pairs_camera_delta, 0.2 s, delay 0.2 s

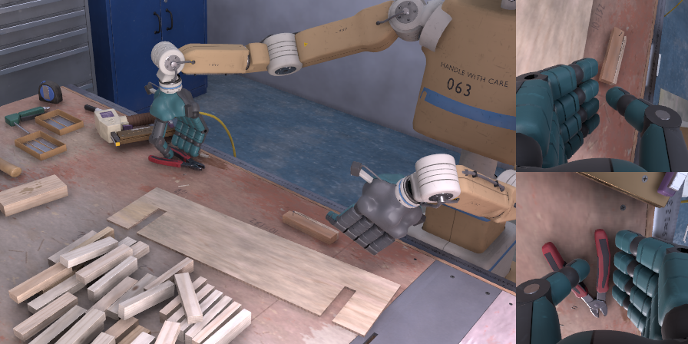R -228 -71 1824, 2 84 54, 72 -39 57, 32, tips 0 -31 180, 43 27 184, 14 27 184, -14 27 184, -43 27 184. L 203 105 1394, -46 35 81, 40 -73 55, 9, tips 0 19 181, 43 -15 183, 14 -15 183, -14 -15 183, -43 -15 183. Camera 886, 3 -87 -50

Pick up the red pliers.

R: position x=+2 y=+3 z=+2 grip=+1 thumb thumb_x=+0 thumb_y=+0 thumb_z=+0 index index_x=+0 index_y=+0 index_z=+0 middle middle_x=+0 middle_y=+0 middle_z=+0 ring ring_x=+0 ring_y=+0 ring_z=+0 little little_x=+0 little_y=+0 little_z=+0 | L: position x=+0 y=+0 z=+0 thumb thumb_x=+0 thumb_y=-1 thumb_z=-1 index index_x=+0 index_y=+0 index_z=+0 middle middle_x=+0 middle_y=+0 middle_z=+0 ring ring_x=+0 ring_y=+0 ring_z=+0 little little_x=+0 little_y=+0 little_z=+0
